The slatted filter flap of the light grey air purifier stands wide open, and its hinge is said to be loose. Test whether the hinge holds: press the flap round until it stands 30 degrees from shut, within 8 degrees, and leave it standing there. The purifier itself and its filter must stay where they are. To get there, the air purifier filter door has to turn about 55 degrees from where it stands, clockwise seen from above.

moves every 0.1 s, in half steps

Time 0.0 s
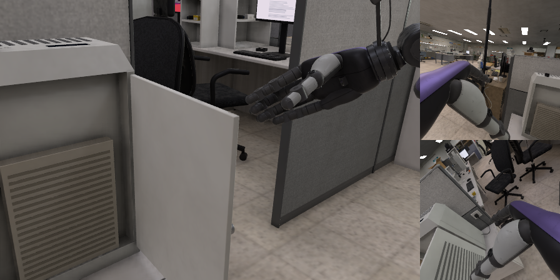C522 R538555464417544466476526593168t526482716i537682718m507683719r478684713l451681680e702589428 L432533294478561576592540495168t526518716i537318718m507317719r478316713l451319680e556596220

R503498499 L503498499
R502498494504498500500
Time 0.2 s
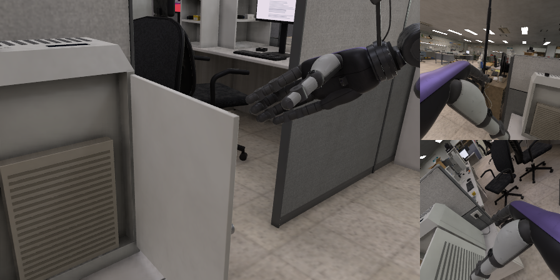C522 R538555464417544466476526593168t526482716i537682718m507683719r478684713l451681680e702589428 L432533295478561576592540495168t526518716i537318718m507317719r478316713l451319680e556596220

R504500489508494501500
R506502479516490502500
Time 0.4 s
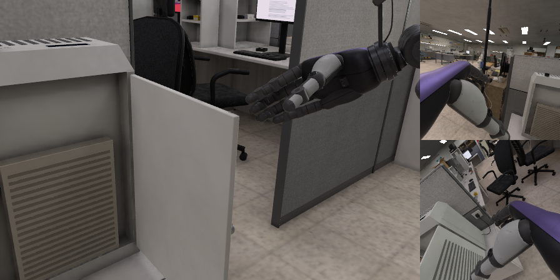C522 R539555463418545466473522594168t526482716i537682718m507683719r478684713l451681680e704588428 L432533295478561576592540495168t526518716i537318718m507317719r478316713l451319680e556596220

R505504470527486502500
R507506460535480503500
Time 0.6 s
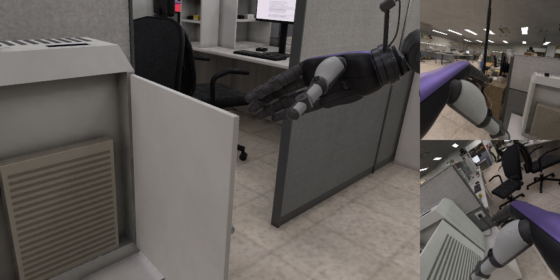C522 R539556459420549466467510594168t526482716i537682718m507683719r478684713l451681680e707588429 L432533295478561576592540495168t526518716i537318718m507317719r478316713l451319680e556596220

R508508452540476502500
R507508447542474503500
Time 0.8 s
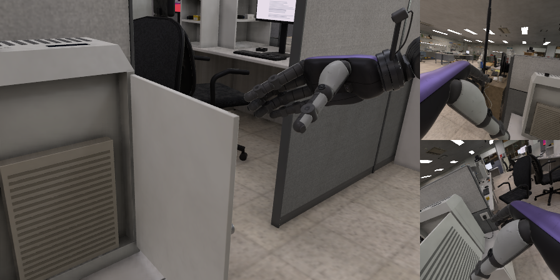C522 R540557454423554467458495591168t526482716i537682718m507683719r478684713l451681680e713587431 L432533295478561576592540495168t526518716i537318718m507317719r478316713l451319680e556596220

R505508442542474503500
R503510441542474503500
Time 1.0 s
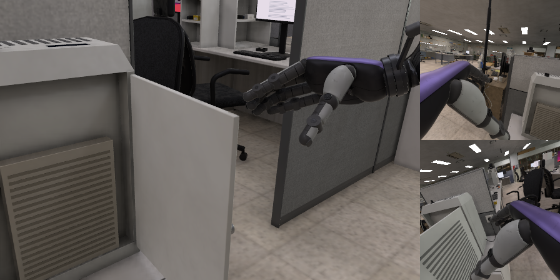C522 R540559448425559470450479584168t526482716i537682718m507683719r478684713l451681680e718586433 L432533295478561576592540495168t526518716i537318718m507317719r478316713l451319680e556596220

R501510441542474503500e532474538
R500510438542472503500e526470544
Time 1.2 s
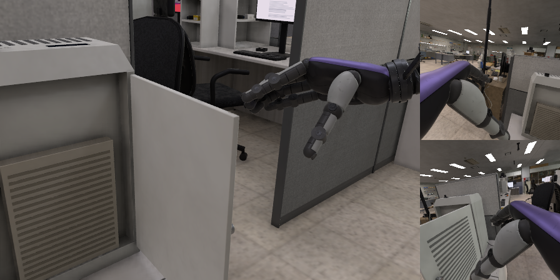C522 R540560443427563472444469577168t526482716i537682718m507683719r478684713l451681680e722584436 L432533295478561576592540495168t526518716i537318718m507317719r478316713l451319680e556596220

R499510435542472503500e518470543
R497510435540472502500
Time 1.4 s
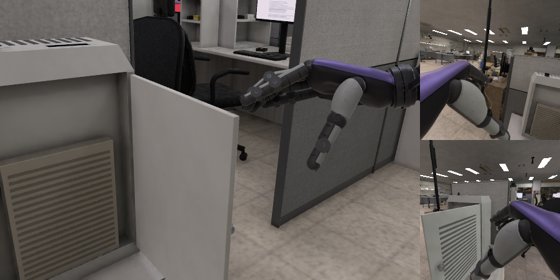C522 R540562435430568478436453560168t526482716i537682718m507683719r478684713l451681680e725581440 L432533295478561576592540495168t526518716i537318718m507317719r478316713l451319680e556596220

R495508434540472502500
R494510431542472503500
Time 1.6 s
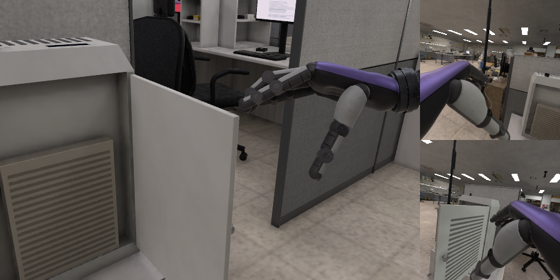C522 R540563429432571482430444545168t526482716i537682718m507683719r478684713l451681680e726578444 L432533295477561576592540495168t526518716i537318718m507317719r478316713l451319680e556596220

R493510429542472503500
R492510431538472502500
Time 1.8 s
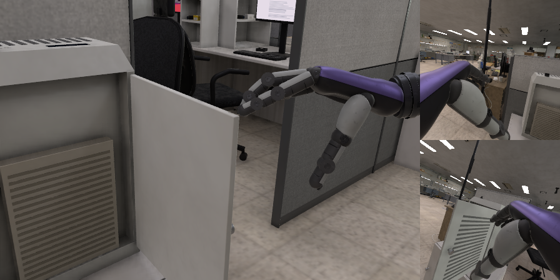C522 R539564423432572487428439532168t526482716i537682718m507683719r478684713l451681680e725576447 L432533295477561576592540495168t526518716i537318718m507317719r478316713l451319680e556596220

R490508436536474501500
R490510443532476501500
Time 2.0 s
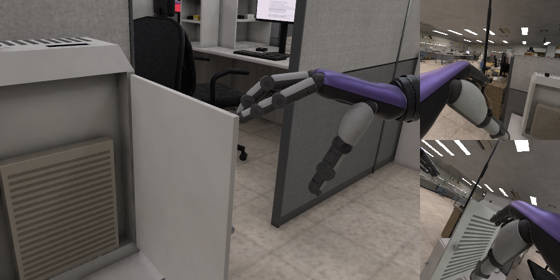C522 R537566415433574493426434512168t526482716i537682718m507683719r478684713l451681680e723573451 L432533295477561576592540495168t526518716i537318718m507317719r478316713l451319680e556596220

R492508448525480501500
R495506462517484500500
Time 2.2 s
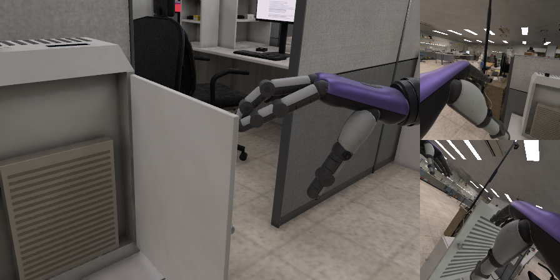C522 R536567411433574497426433501168t526482716i537682718m507683719r478684713l451681680e721571453 L432533295477561576592540495168t526518716i537318718m507317719r478316713l451319680e556596220

R497502473510488502500
R498500484
